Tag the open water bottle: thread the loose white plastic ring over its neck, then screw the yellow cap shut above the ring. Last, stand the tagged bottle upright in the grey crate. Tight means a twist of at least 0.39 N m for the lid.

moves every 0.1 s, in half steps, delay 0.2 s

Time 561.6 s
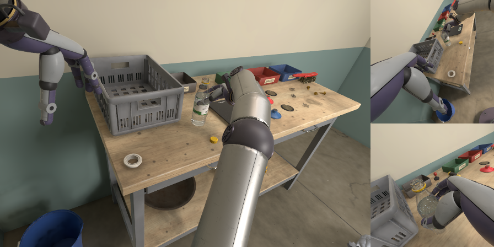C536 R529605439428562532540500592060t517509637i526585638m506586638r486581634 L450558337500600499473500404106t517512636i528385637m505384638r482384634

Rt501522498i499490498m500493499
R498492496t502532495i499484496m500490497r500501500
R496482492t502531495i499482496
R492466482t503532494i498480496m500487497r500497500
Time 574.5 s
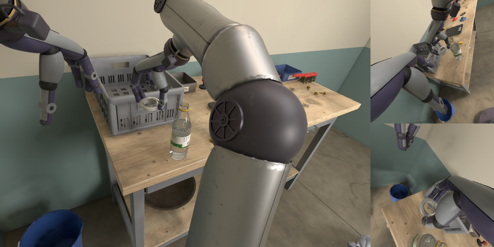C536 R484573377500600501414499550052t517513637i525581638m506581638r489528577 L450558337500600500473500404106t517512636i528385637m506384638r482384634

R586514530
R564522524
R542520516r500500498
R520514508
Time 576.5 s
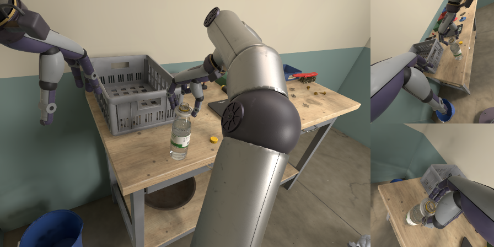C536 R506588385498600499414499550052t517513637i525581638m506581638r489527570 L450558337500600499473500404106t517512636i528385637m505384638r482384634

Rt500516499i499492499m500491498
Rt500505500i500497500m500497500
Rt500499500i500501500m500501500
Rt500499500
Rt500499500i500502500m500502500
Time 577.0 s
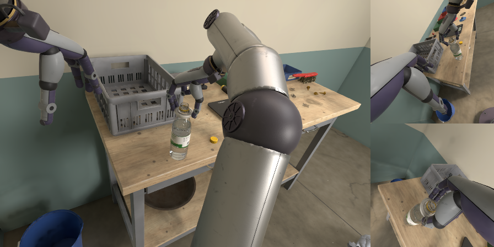C536 R506587385498600499414499550055t517511637i525583638m505583638r489527570 L450558337500600499473500404106t517512636i528385637m505384638r482384634

Rt500498500i500502500m500502500
Rt500495500i501507500m500507500r500500503
Rt500491500i501513500m500514500r500501510
Rt500494500i501513500m500513500r500501512
Rt500498500r500502510
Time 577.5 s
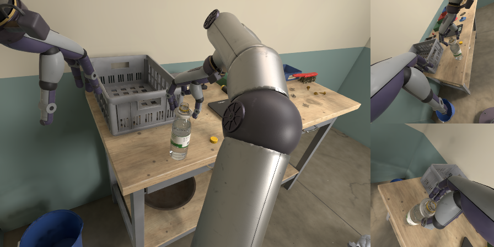C536 R506587385498600499414499550068t517505637i526590638m505591638r489528574 L450558337500600499473500404106t517512636i528385637m505384638r482384634

Rt500501500r500502508
hold
R500498500t500501500r500501504 L502500502
R502482500 L506504512498500494500
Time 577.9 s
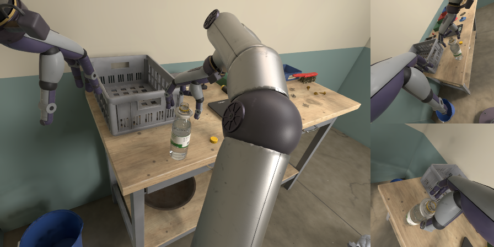C536 R506587385498600499414499550078t517503637i527598638m505599638r489530586 L450558337500600499473500404106t517512636i528385637m506384638r482384634

R504462498 L512512526498498488500
R504440500 L522520546496496482500
R510426506500504500500 L532526562494496474500
R536442524500514500500 L536528570494496470500
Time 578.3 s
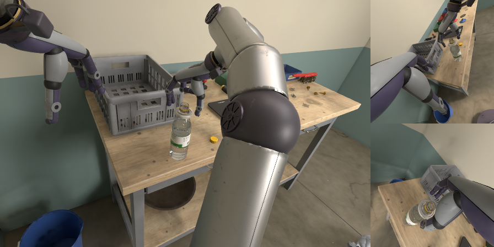C536 R506581385498600499414499550078t517504637i527598638m506599638r489530588 L452560341506600498473500404106t517512636i528385637m506384638r482384634

R562472538500522500500 L538530572496496468500
R572516546498530500500 L540532576496494468500
R568550546498534498500 L538532578494494466500
R562572542500534498500 L540532576494494466500
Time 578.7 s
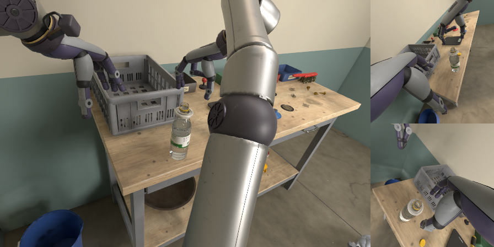C536 R515571392498600500420498561078t517504637i527598638m506599638r489530588 L462566357529596494477501403106t517512636i528385637m505384638r482384634

R554580536502532498500 L538534576494494468500
R552584532502532498500 L540536574494496466500
R546588532500532500500 L542540572494496466500
R544588530502530498500 L544544562496494468500
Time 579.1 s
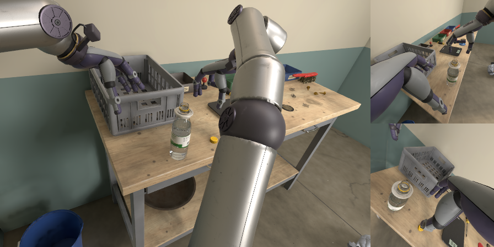C536 R530590401499600499441500581078t517504637i527598638m506599638r489530588 L473574375554583490481500402106t517512636i528385637m505384638r482384634

R544592530502530498500 L548554556494494468500
R538588524502528498500 L548560538494494472500
R532584520502522498500 L546562522496496476500
R520566512502514498500 L534550508498498484500
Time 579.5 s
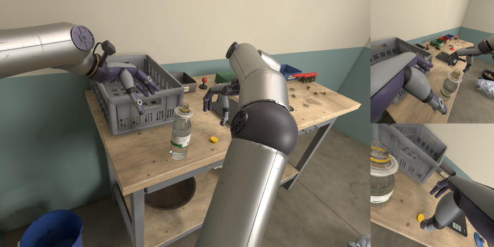C536 R538607407499600500458500591078t517504637i527598638m505599638r489530588 L482583386571570489484500401106t517512636i528385637m506384638r482384634

R508550506 L522536502498498490500
R502524500 L512518498
R500508500500500500500
hold
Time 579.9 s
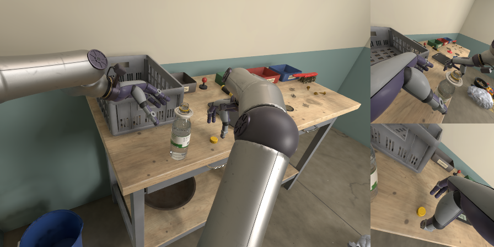C536 R541620409500600500466500594078t517504637i527598638m505599638r489530588 L489592388578562489486499401106t517512636i528385637m506384638r482384634

hold
R498508500t500503500i500497500m500497500 L510506498t500498501i500503501m500503500r500503500
R498518502t500509500i499491500m500492500 L520512496t500492501i499508501m500508500r501508500
R498528502t500512500i499488500m500488500 L530520494t500494501i499507501m500501500r501506500
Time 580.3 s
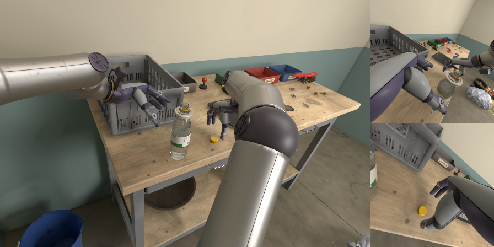C536 R541621409500600500466500594077t517504637i527598638m505598638r489530588 L490593388578562489486500401106t517512636i528386637m506385638r482385634

R496530500t500512500i499488500m500488500 L534522496t500491502i500505501m500504500r501507500
R496528500t500502500i500499500m500498499 L538524496t500498500i500500499r500502500
R498526500t500511499i500495499m500495498r500500497 L538522494t500497500i500503500m500505500r500504500
R500522500t500502500i500497500m500496500r500501500 L536524494i500502499m500505500r500503500
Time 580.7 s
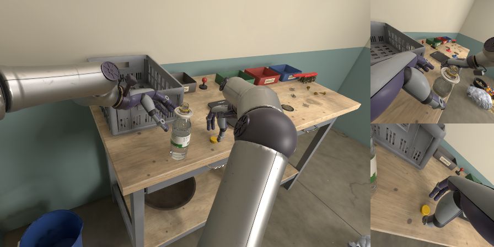C536 R541627409500600500466500594052t517517637i526585638m506586638r489530588 L498597387578562489486499401094t517502638i528393639m506390638r483393634

R500518500t500503500r500500501 L534524496i500501500m500501500
R500514500t500507499i500496500m500497500r500499500 L532520496t500487501i500507501m500504500
R500514500t500501500i500499500m500500501r500500501 L524516496t500500499i500502500m500502500
Rt500499500m500501500 L512506500t500496500i500503500
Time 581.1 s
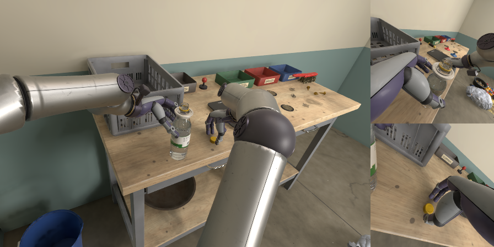C536 R541631409500600500466500594043t517522637i525582638m505582638r489530588 L505603386578562489486499401087t517499638i527396638m505394638r483396634

Ri500501500m500501500 L504502500t500506499i500498499
hold
hold
Rt500502500i500498500m500497500 Lt500498500i500503500m500503500r500503500
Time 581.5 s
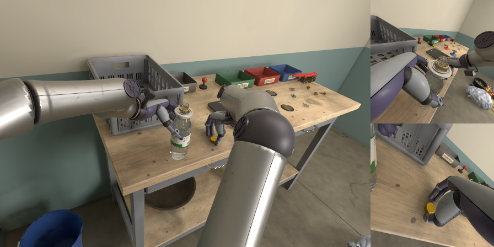C536 R541632409500600500466500594044t517521636i525582638m506582638r489531588 L507603385578562489486499401087t517500637i527397638m505396638r483396634

Rt500504500i500496500m500495500 Lt500495500i499506500m500505500r500505500
Rt500504500i500496500 Lm500505500r500505500
Rt500504500i500496500m500495500 Lt500496500i500505500m500505500r500505500
Rt500503500i500496500m500495500 Lt500495500i499505500m500505500r500505500
Rt500503500i500496500m500495500 Li499505500m500505500r500505500
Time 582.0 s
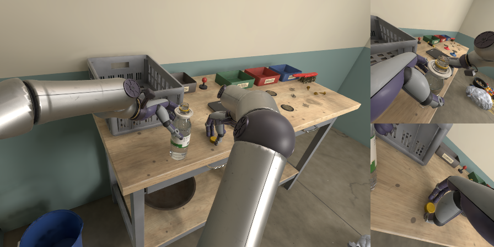C536 R541632409500600500466500594035t517525636i525577638m506577638r489531588 L507603385578562489486499401077t517496637i527403638m505402638r484401634

Rt500503500i500496500m500495500 Lt500496500i500505500m500505500r500505500
Rt500503500i500496500m500495500 Lt500496500i500505500m500505500r500505500
Rt500504500i500496500m500495500 Lt500496500i500505500m500505500r500505500
Rt500499500i500496500m500501500 Lt500496500i500500501m500505500r500505500
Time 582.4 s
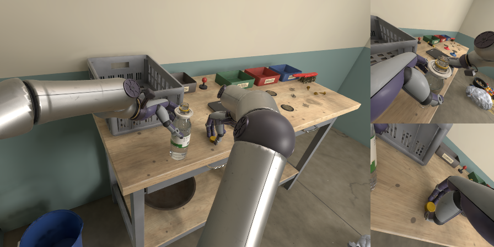C536 R541632409500600500466500594028t517527637i524572638m505571638r489531588 L507603385578562489486499401066t517491637i526409638m506408638r484408634

Ri500496500 Lt500496500i500499500m500505500r500505500
Rt500507498i500498499m500496498r500500499 Lt500496500i500498500m500500499r500505500
Rt501519496i500494498m500490497r500499495 Lt499500500i500500499m500501500
Rt501520495m500490496 Lt500489499i499507499m500505499
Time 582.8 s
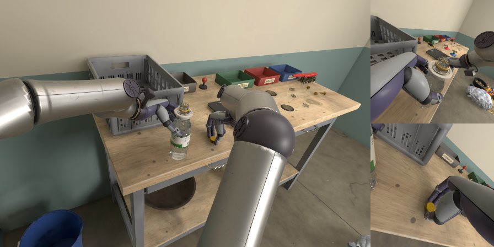C536 R541632409500600500466500594027t517527637i524570638m506571638r489531588 L507603385578562489486500401060t517487637i526409638m505410638r485414634

Rt501520495i499492497m500489496r500499495 Lt501478497i499514499m500510499r500503499
Rt501521494i499490497m500488495r500499495 Lt502470494i499517498m500511497r500505499
Rr500499495 Lm500511497
Rt501522493r500499495 Lt502470493i499518497m500514497
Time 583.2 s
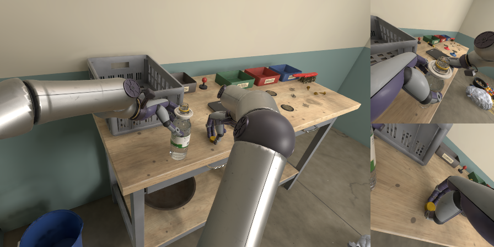C536 R541632409500600500466500594023t517530636i524570637m506570638r489530583 L507603385578562489486500401056t517484637i526412638m505411638r485415634

R500498500m500488495r500499495 Lr500505500
R500484500t501523493i499490497m500487495r500499495
R500464498500498500500i499489497r500500495
R500442488500490500500i499489496r500500495
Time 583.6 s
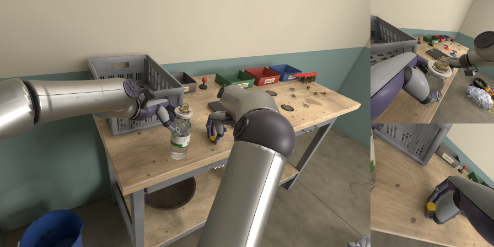C536 R541632409500600500466500594023t517530636i524570638m505570638r489528576 L507603386578562489486500401054t517483637i526413638m506412638r485416634

R498424478500482500500t502524492m500486494
R498414470500476500500t502526492i499488496
R500410464500472500500t502528490i499487496m500485493
R500408462498470500500
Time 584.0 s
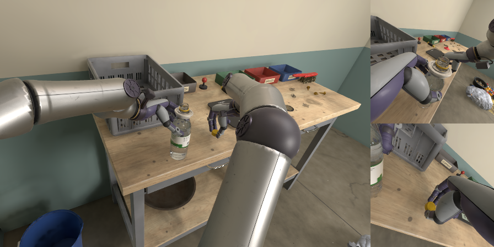C536 R540615405500600500455500589022t517530636i524569637m506569638r489528571 L507603385578562489486500401053t517483637i526413638m506412638r485416634

R496412462498470500500
R494414462498470500500i499486495
R490414462498468500500 Lr500505499
R482418462498466500500
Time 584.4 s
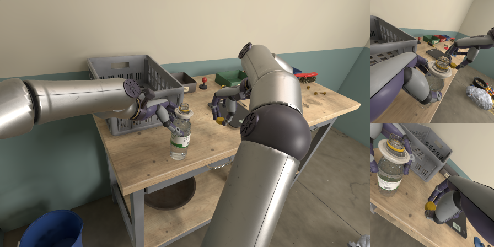C536 R540598397500600501438500578022t518531636i524570638m505569638r489528571 L507603385578562489486500401053t517483637i526414638m506412638r485416634

R470424464498466502500
R456438468498466502500
R440454474498466500500
R422470482498466500500
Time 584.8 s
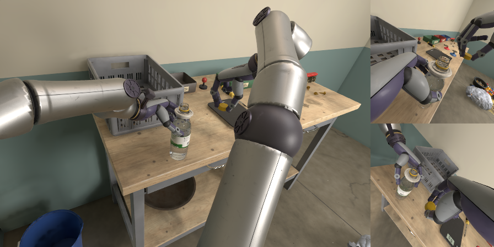C536 R535580390500600501420500560022t518531636i524570637m506569638r489528571 L507603385578562489486500401053t517483637i526414638m505413638r485417634

R410486488498466500500
R408498490498470500500
R414502492500474500500
R436508496500482502500
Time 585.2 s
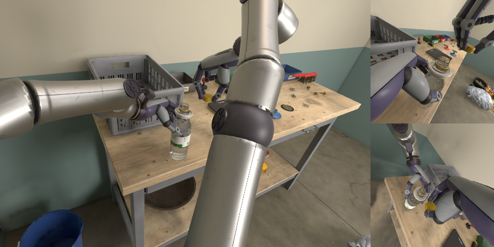C536 R515574386501600500407500536022t518531636i524570637m505569638r489528571 L507603385578562489486500401053t517483637i526414638m505413638r485417634

R460514498498488502500
R482510498
Rt500527490m500484492
hold
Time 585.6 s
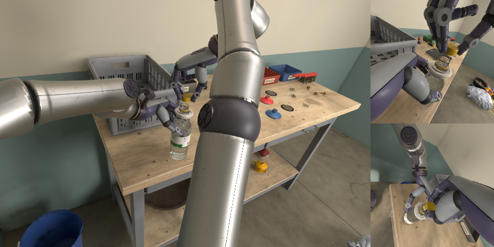C536 R506576385500600500404500526022t518531636i524570637m506569638r489528571 L507603385578562489486500401053t517483637i526414638m505413638r485417634

hold
R504506498
R506512496
R504512498
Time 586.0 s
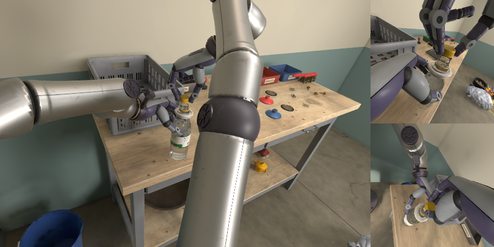C536 R505576385500600500404500526022t517530636i524569637m506569638r489528571 L507603385578562489486500401053t517483637i526414638m505413638r485417634

R500510500
R500510500
R500510500
R500510500
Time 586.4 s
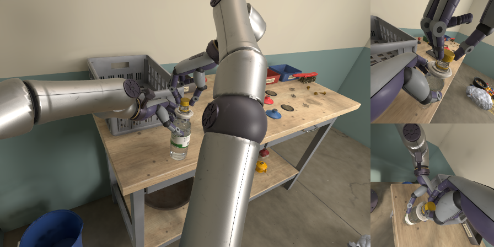C536 R506579384500600500404500526022t517530636i524569637m505569638r489528571 L507603385578562489486500401053t517483637i526414638m505413638r485417634

R500508500502502500500
R502504502502520500500
R502500502500540500500
R500498502500556500500
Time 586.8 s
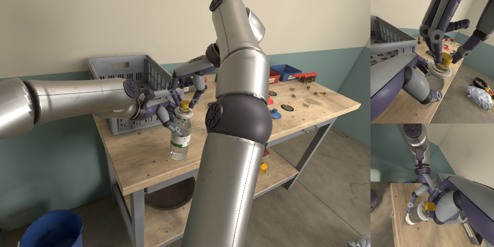C536 R506581384500600500404500529022t517530636i524569637m505569638r489528571 L507603386578562489486500401053t517483637i526414638m506413638r485417634

R500498502500566500500
R500498500502570500500
R500498502502570500500
R500498500500572500500
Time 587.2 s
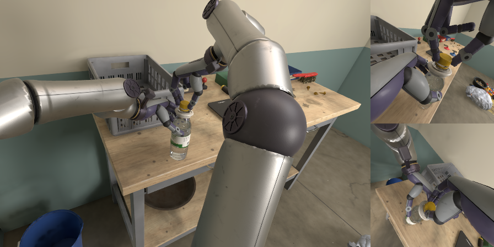C536 R506581385500600499426500567022t517530636i524569637m505569638r489528571 L507603386578562489486499401053t518483637i526414638m505413638r485417634

R500496502500572500500
R500496500502572500500
R498496502502572500500
R498496502502570500500
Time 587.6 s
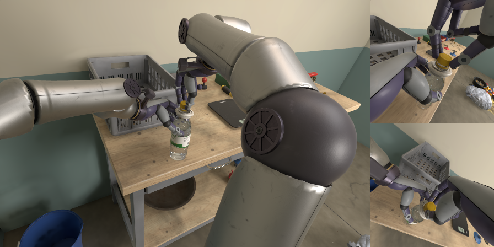C536 R506581385500600499478501598022t516530636i524569637m506569638r489528571 L507603385578562489486499401053t518483637i526414638m505413638r485417634

R500498502500570500500
R500498500500572500500 Lt500470493i499517497m500512497
R500498500500574500500t503528491i499488496
R500498500500574500500
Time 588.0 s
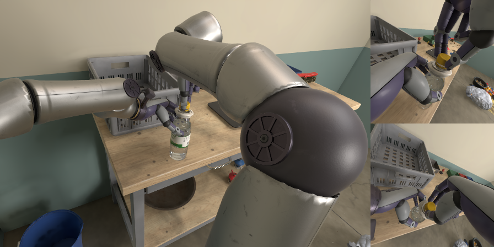C536 R506582385500600500524500597022t516530636i524569637m506569638r489528571 L507603385578562489486499401053t518483637i526414638m505413638r485417634

R500498500500572500500
R500498498498574500500
R502498498498574500500
R500500500498572500500
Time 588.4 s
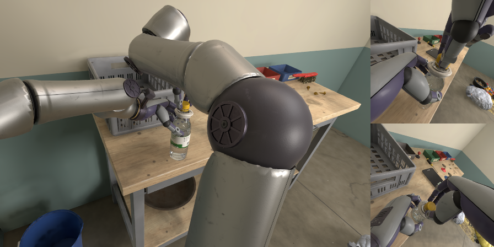C536 R506581385500600501572500570022t516530636i524569637m505569638r489528571 L507603385578562489486500401053t517483637i526414638m506413638r485417634

R500500498498568500500
R500500498498558500500
R500500498498546500500
R500502498498526500500
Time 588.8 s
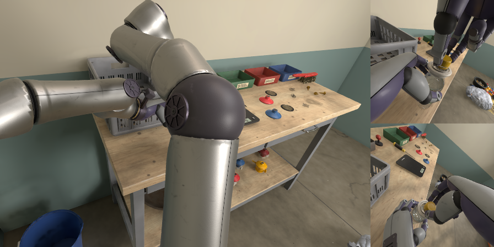C536 R507581385500600501597500525022t516530637i524569637m505569638r489528571 L507603385578562489486500401053t517483637i526414638m506413638r485417634

R500500498498508500500
hold
hold
Rt501515496i500494498m500492496
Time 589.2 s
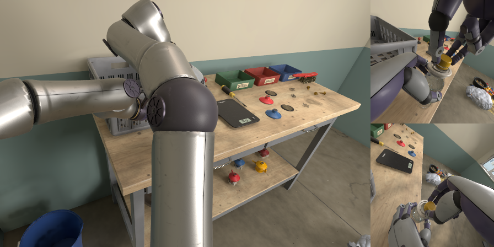C536 R507581385500600501600499509022t516530637i524569637m505569638r489528571 L507603385578562489486500401053t517484637i526414638m506413638r485417634

Rt499500500i500501500m500501500
Rt500499500
Rt500498500i500501500m500501500
R500502500t500498500i500501500m500501500
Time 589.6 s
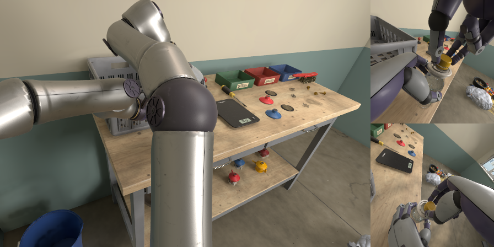C536 R507581385500600500600500509025t516529637i524571637m505571638r489528571 L507603385578562489486500401053t517484637i526414638m505413638r485417634

Rt500498500i500502500m500502500
Rt500494500i501508500m500509500r500500507
Rt500496500i501508500m500508500r500501510
Ri500505500m500505500r500501510
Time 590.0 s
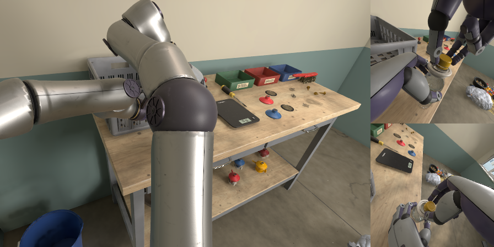C536 R507581385500600500600500509030t516526637i524573637m505573638r489528571 L507603385578562489486500401053t517483637i526414638m506413638r485417634

Rr500502510
Rr500502508
hold
hold
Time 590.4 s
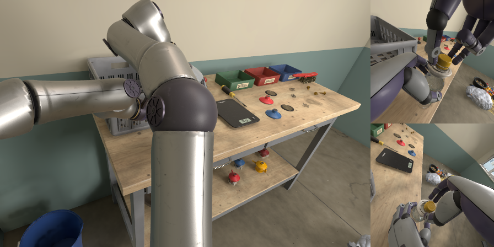C536 R507581385500600500600500509040t516523637i525580637m505580638r489529584 L507603385578562489486500401053t517483637i526414638m506413638r485417634

Rr500500501
R500500500500484500500
R502498500500456500500
R504496500500432500500
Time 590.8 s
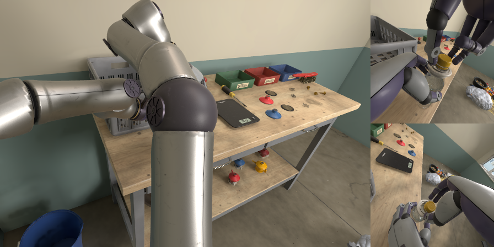C536 R507582385500600500599500514040t516523637i525580637m505580638r489530588 L507603385578562489486500401053t517483637i526414638m505413638r485417634

R502498502500414500500
R500498502500404500500
R498498500502404500500
R500498500502402502500
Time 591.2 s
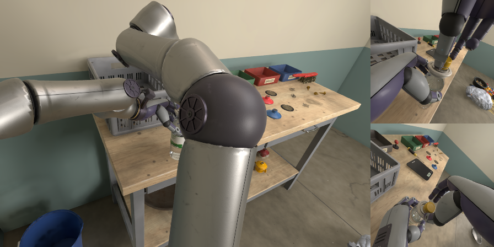C536 R507582385500600499573500568040t516523637i525580637m505580638r489530588 L507603385578562489486500401053t517483637i526414638m506413638r485417634

R500498500500404502500
R500498500502408500500
R500498502502414500500
R500498502502422502500
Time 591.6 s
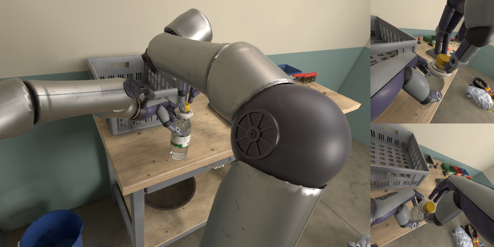C536 R506582385501600499510501600040t516523637i525580637m506580638r489530588 L507603385578562489486500401053t517483637i526414638m505413638r485417634

R500500500502424502500
R500500500500422500500 Li500516497r500504499
R498500500500424500500
R498502500500430502500
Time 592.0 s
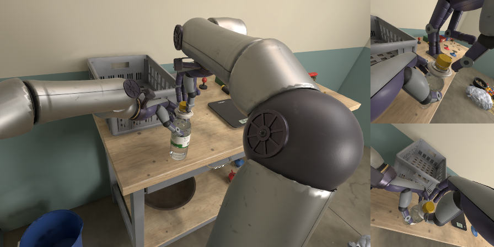C536 R506582385501600500452500588040t516523637i525580637m505580638r489530588 L507603385578562489486500401053t517483637i526414638m506413638r485417634

R500502500500448502500
R500502500498474500500
R500500500498494500500
hold
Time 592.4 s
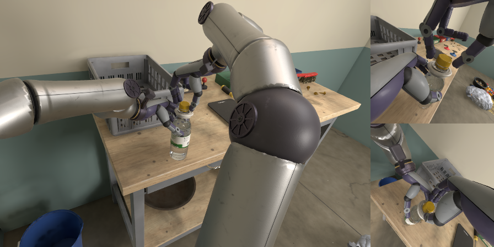C536 R506582385500600500423500564040t516523637i525580637m506580638r489530588 L507603385578562489486500401053t517483637i526414638m506413638r485417633

hold
Rt500505500i500496500m500495500
hold
Rt500505500m500495500
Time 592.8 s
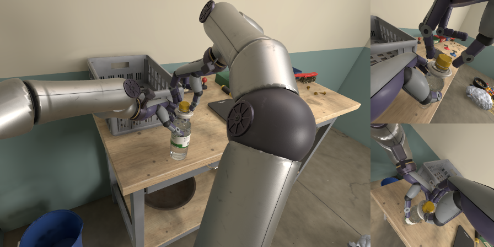C536 R506582385500600500423500564038t516524637i525579637m506579638r489530588 L507603385578562489486500401053t517483637i526414638m506413638r485417633

Rt500499500i500496500m500495500
Rt500499500m500495500
Ri500497501m500495500
Ri500497500m500495500
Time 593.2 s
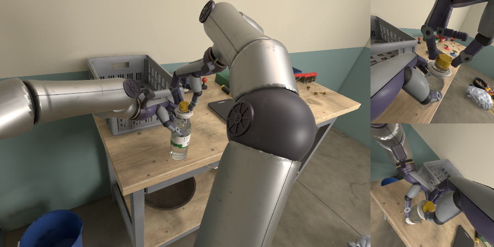C536 R506582385500600500423500564030t516526637i524573637m505571638r489530588 L507603385578562489486500401053t517483637i526414638m505413638r485417633

Ri500496500m500495500
Ri499494500m500495500
Ri500498500m500499500
Rt501511498i500497499m500496498r500500498
